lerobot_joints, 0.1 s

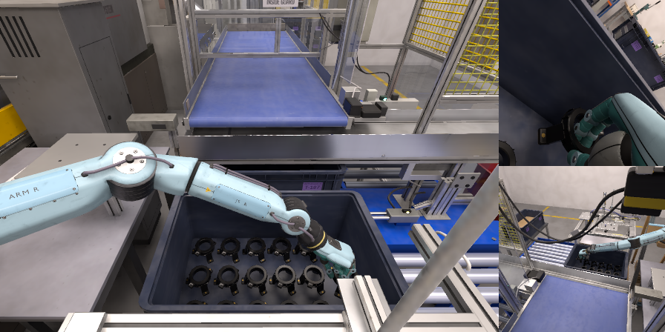R joints 47 88 -59 54 48 24 11, 438 -878 154, -22 -9 -97, -7 -99 10, 5, tips 15 36 124, 24 55 125, 6 56 125, -10 43 56, -22 42 51. Torso joints 708. Camera 59 -644 804, 81 0 -59, 0 -100 -1
{"j1.pos": 46.6, "j2.pos": 88.4, "j3.pos": -59.2, "j4.pos": 54.1, "j5.pos": 48.5, "j6.pos": 24.2, "j7.pos": 10.7, "grip.pos": 5, "thumb_x.pos": 15.4, "thumb_y.pos": 36.0, "thumb_z.pos": 123.9, "index_x.pos": 23.9, "index_y.pos": 55.0, "index_z.pos": 125.2, "middle_x.pos": 6.0, "middle_y.pos": 56.4, "middle_z.pos": 124.7, "ring_x.pos": -9.9, "ring_y.pos": 43.0, "ring_z.pos": 56.2, "little_x.pos": -21.9, "little_y.pos": 42.1, "little_z.pos": 50.7, "t1.pos": 708.0}

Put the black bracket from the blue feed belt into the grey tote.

{"j1.pos": 47.7, "j2.pos": 91.5, "j3.pos": -60.5, "j4.pos": 50.0, "j5.pos": 48.1, "j6.pos": 24.9, "j7.pos": 13.8, "grip.pos": 0, "thumb_x.pos": 16.4, "thumb_y.pos": 50.1, "thumb_z.pos": 118.9, "index_x.pos": 21.7, "index_y.pos": 47.6, "index_z.pos": 122.5, "middle_x.pos": 5.7, "middle_y.pos": 49.1, "middle_z.pos": 121.4, "ring_x.pos": -10.0, "ring_y.pos": 42.8, "ring_z.pos": 56.1, "little_x.pos": -21.4, "little_y.pos": 41.7, "little_z.pos": 51.0, "t1.pos": 708.0}
